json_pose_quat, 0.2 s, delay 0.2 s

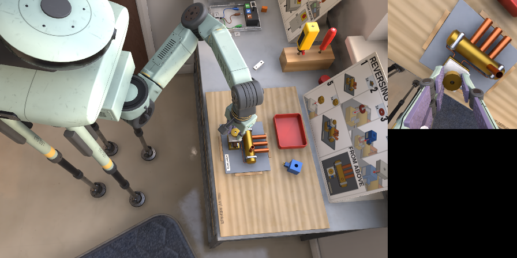R 580 -14 102, 0 -1 -100, 78 -63 1, 27. Base. Camera 510 -438 1053, -7 39 -92, 98 17 0
{"arm": {"position": [0.580, -0.014, 0.102], "rotation": [0.003, 0.902, 0.432, 0.001], "gripper": 0.027}, "base": [0.000, 0.000, 0.000]}

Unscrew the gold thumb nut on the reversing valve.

{"arm": {"rotation": [0.004, 0.902, 0.432, 0.001], "gripper": 0.042}}
